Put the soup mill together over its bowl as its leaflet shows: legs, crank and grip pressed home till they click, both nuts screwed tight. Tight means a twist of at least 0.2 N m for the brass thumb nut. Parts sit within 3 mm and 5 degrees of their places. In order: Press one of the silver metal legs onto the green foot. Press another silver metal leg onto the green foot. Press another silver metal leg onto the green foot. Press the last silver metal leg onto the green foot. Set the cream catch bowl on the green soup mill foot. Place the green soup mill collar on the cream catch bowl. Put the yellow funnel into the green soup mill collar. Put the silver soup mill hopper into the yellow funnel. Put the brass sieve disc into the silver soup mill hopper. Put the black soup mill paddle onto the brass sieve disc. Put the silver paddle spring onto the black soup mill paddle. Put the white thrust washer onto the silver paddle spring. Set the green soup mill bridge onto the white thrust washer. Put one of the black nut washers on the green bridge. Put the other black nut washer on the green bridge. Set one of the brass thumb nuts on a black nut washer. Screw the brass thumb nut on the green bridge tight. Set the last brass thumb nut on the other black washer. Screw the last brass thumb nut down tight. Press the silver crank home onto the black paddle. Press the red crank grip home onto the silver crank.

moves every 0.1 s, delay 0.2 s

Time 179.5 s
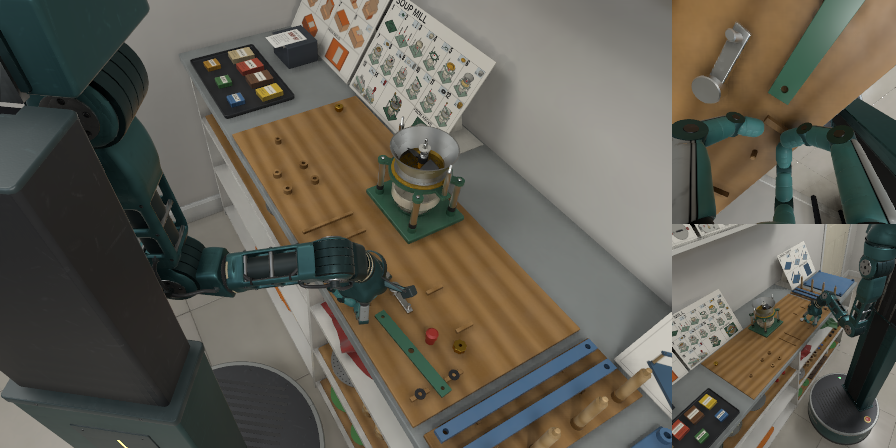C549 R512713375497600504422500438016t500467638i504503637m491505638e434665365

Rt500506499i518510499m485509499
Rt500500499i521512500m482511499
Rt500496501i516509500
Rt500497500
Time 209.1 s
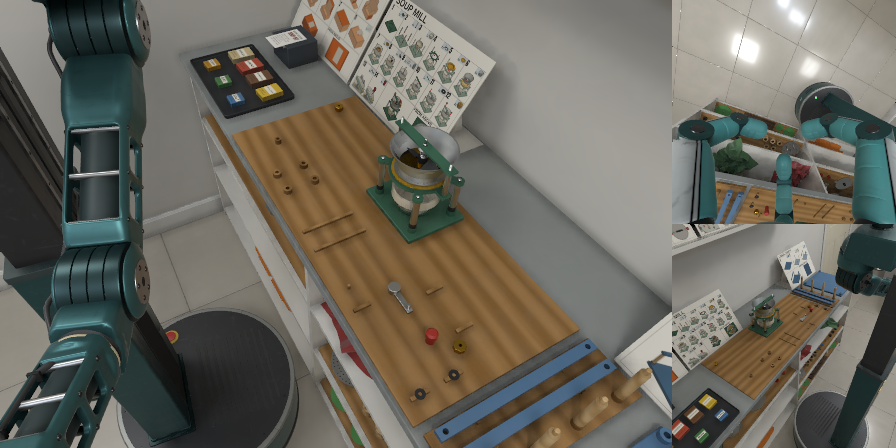C549 R450660253492600504457493590039t500472636i524514636m476514636e435622327

R547521541500487499500t500504500
R548521543500487499500t500500499i498499499m502499499
R548521543500487499500t500504497i493496496m507496496
R548521542501487498500t500499500i499500500m501500500
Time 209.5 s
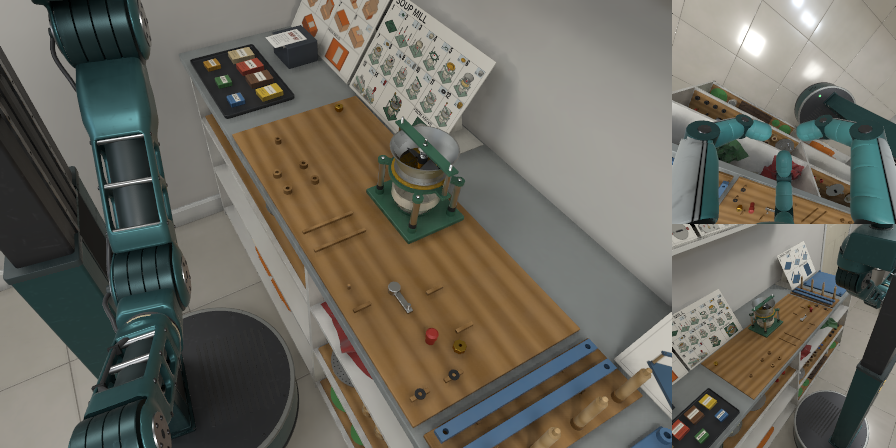C549 R470669270493600501441495580031t500476636i520512636m480512636e443636339

R548522542501487498500t500503499i496498498m504498498
R548522542500487498500t500500502i502501503m498501503
R549522542500487498500i502501502m498501502
R548521542500487498500
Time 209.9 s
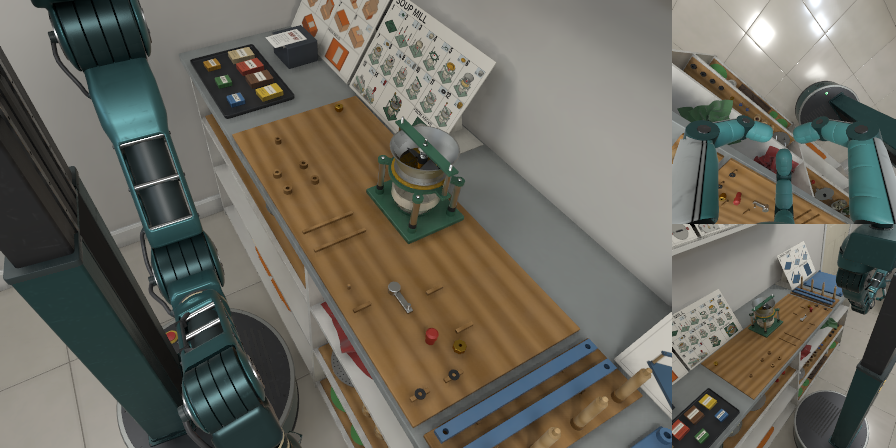C549 R488677286495600500428496569025t500478635i517510635m483510635e449645351

R548521542501487498500
R548521542501487498500
R548521542500488498500
R548521542500488498500
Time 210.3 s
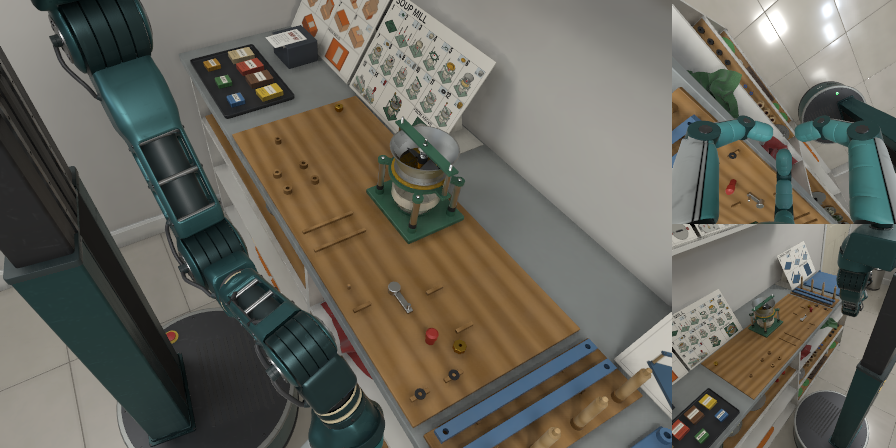C549 R511687305497600500415498552028t500477637i519511636m481511636e456648361

R547521542500487498500
R542518537500488498500
R536515532501490498500
R527511523501493499500
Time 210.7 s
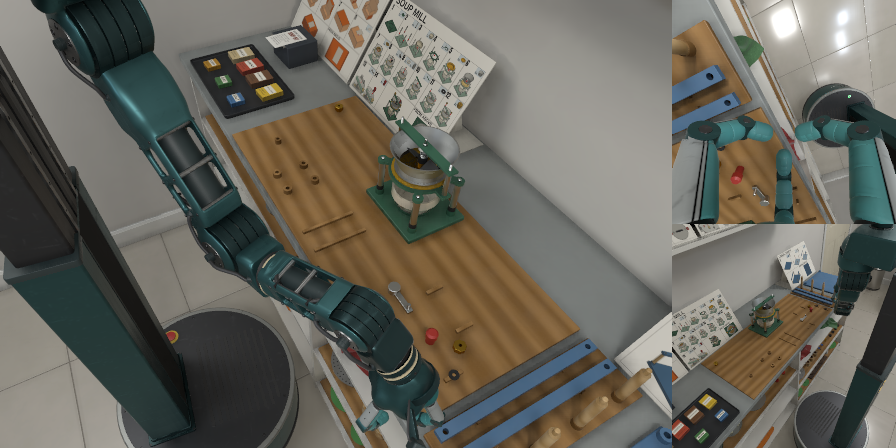C549 R529695320499600499408499538028t500477637i519511636m481511636e462648368

R518507515500495499500
R509504508
hold
hold
